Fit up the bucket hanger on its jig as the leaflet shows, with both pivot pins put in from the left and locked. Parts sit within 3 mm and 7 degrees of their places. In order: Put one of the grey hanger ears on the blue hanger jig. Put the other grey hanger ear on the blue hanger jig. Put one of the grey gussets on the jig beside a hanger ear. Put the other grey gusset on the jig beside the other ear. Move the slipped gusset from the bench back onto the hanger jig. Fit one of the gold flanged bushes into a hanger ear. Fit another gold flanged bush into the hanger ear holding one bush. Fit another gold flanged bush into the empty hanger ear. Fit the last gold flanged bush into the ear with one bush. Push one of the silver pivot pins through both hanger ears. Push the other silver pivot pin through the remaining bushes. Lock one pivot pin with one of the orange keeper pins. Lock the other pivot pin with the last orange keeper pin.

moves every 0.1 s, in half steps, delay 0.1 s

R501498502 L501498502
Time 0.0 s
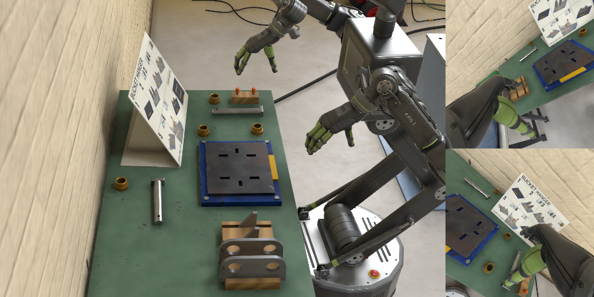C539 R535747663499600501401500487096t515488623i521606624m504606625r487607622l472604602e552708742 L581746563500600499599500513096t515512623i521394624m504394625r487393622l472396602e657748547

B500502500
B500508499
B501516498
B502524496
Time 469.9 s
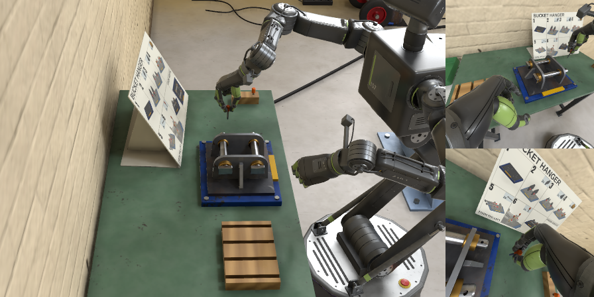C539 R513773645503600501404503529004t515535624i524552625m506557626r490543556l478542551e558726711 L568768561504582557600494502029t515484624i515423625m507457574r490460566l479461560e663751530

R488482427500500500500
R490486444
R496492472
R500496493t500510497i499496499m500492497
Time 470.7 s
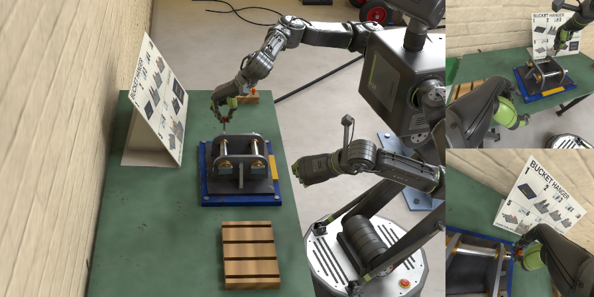C539 R510770627504600502404503529004t515535624i523552626m506557626r490543556l478542551e562726690 L567768562504582557600494502029t515484624i515423625m507457574r490460566l479461560e663751530

hold
hold
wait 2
R500498504
R502496506
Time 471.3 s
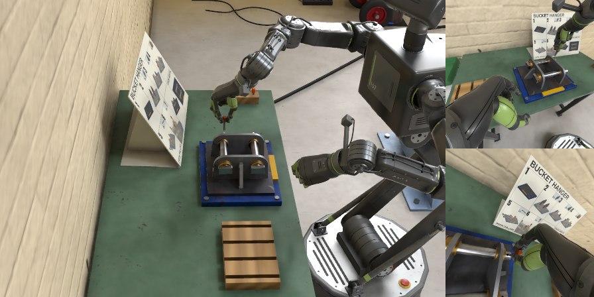C539 R510770627504600502404503529004t515535624i524552625m507557626r490543556l478542551e562726690 L568768561504582557600494502029t515484624i515423625m507457574r490460566l479461560e663751530

hold
hold
hold
R501500502
R501502502
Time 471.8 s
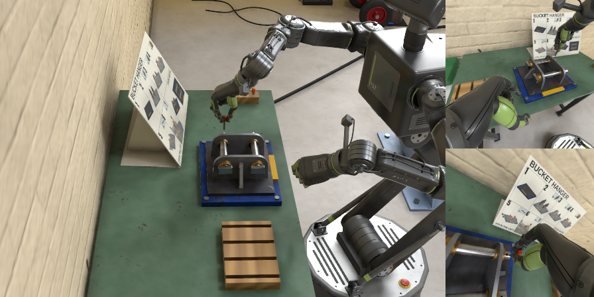C539 R510769627504600502404503529004t515535624i524552625m507557626r490543556l478542551e562726690 L568768561504582557600494502029t515484624i515423625m507457574r490460566l479461560e663751530

R501504502
R499506503
R499508503
R499508503
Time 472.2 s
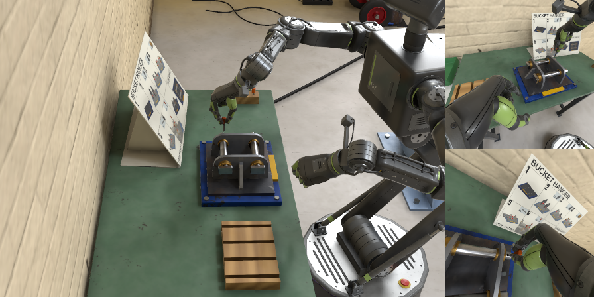C539 R509771627504600502404503529004t515535624i524552625m507557626r490543556l478542551e562727690 L568768561504582557600494502029t515484624i515423625m507457574r490460566l479461560e663751530

R499506503i499497499
R499506503
R500506504
R502506506
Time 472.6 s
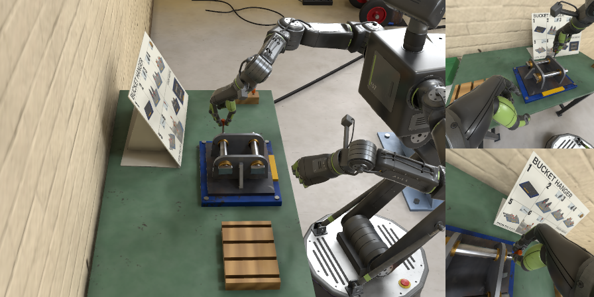C539 R509773627504600502404503529004t515535624i524552626m507557626r490543556l478542551e562728690 L568768561504582557600494502029t515484624i515423625m507457574r490460566l479461560e663751530

R500504507
R500504504
R502506503
R502508503e501498497
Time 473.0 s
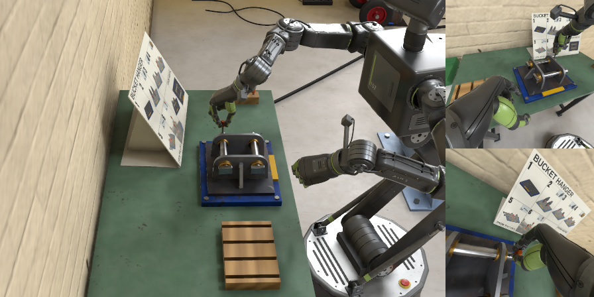C539 R509775628504600502404503529004t515535624i524552626m507557626r490543556l478542551e561729691 L568768562504582557600494502029t515484624i515423625m507457574r490460566l479461560e663751530

R501506502
R501504502
hold
hold
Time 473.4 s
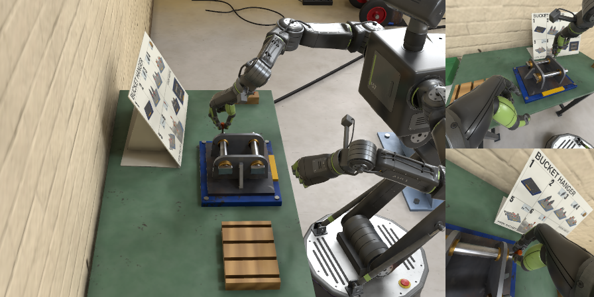C539 R509777627504600502404503529004t515535624i524552626m507557626r490543556l478542551e561729691 L568768561504582557600494502029t515484624i515423625m507457574r490460566l479461560e663751530

hold
hold
R502498503
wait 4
R502502503
R502506503
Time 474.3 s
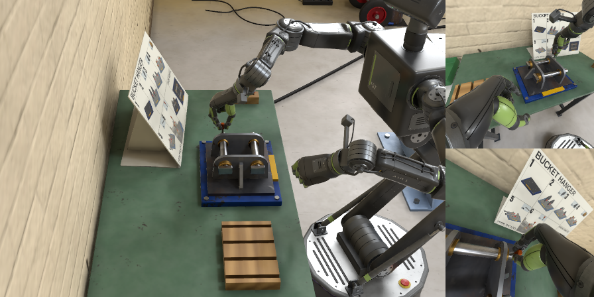C539 R509777627504600502404503529004t515535624i524552626m507557626r490543556l478542551e561729691 L568768561504582557600494502029t515484624i515423625m507457574r490460566l479461560e663751530

R501512502i500497499m499491496
R501514502
R503512501
R504508502
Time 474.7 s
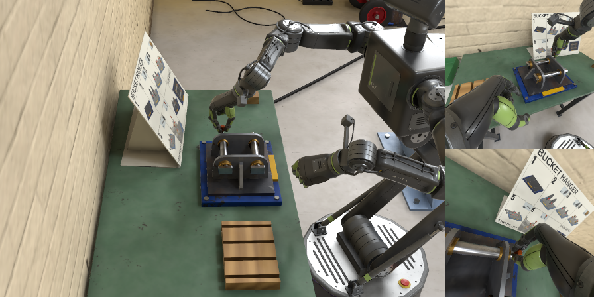C539 R509779627504600502404503529004t515535624i524552626m506557626r490543556l478542551e561731691 L568768561504582557600494502029t515484624i515423625m507457574r490460566l479461560e663751530

R502504503
hold
hold
hold
